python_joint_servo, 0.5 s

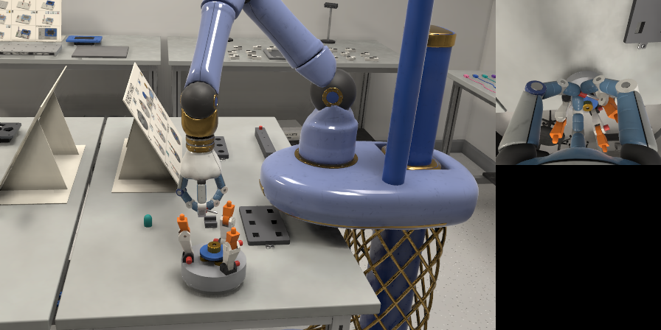R joints 16 40 56 122 -45 44 -78, 386 194 934, -3 2 -100, -84 53 4, 5, tips 0 -6 131, 12 6 132, -12 6 132. Torso joints 591. Base. Camera 470 1318 1526, -15 -91 -39, -99 14 4
arm.servo_j([0.280, 0.692, 0.976, 2.124, -0.793, 0.774, -1.370])
arm.gripper.move(0.005)
arm.move_thumb(0.000, -0.006, 0.131)
arm.move_index(0.012, 0.006, 0.132)
arm.move_middle(-0.012, 0.006, 0.132)
torso.move(0.591)
base.move(0.000, 0.000, 0.000)

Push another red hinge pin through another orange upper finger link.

arm.servo_j([0.242, 0.703, 0.951, 2.138, -0.816, 0.747, -1.330])
arm.gripper.move(0.000)
arm.move_thumb(0.000, -0.004, 0.130)
arm.move_index(0.007, 0.006, 0.129)
arm.move_middle(-0.008, 0.005, 0.129)
